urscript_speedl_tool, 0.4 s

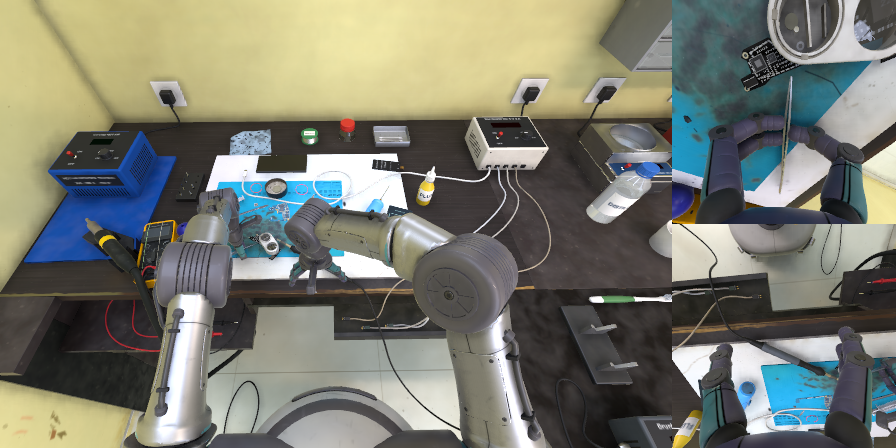R -35 539 270, 0 100 0, -100 0 -2, 83, tips 0 -50 96, 8 49 97, -8 49 97. L -225 636 391, 0 100 0, 46 0 -89, 2, tips 0 8 83, 8 -5 84, -8 -4 84. Camera 645, 0 80 60, 100 0 0

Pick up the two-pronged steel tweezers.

speedl(in_tool([-0.002, -0.017, 0.001, 0.00, 0.00, 0.15]), a=5) # right
rq_move(9) # right
set_thumb([0.000, 0.012, 0.000]) # right
set_index([0.000, -0.012, 0.000]) # right
set_middle([0.000, -0.012, 0.000]) # right
speedl(in_tool([-0.004, 0.002, -0.021, 0.00, 0.00, 0.00]), a=5) # left
rq_move(255) # left
set_thumb([0.000, -0.005, -0.001]) # left
set_index([0.000, 0.007, -0.003]) # left
set_middle([0.000, 0.006, -0.003]) # left
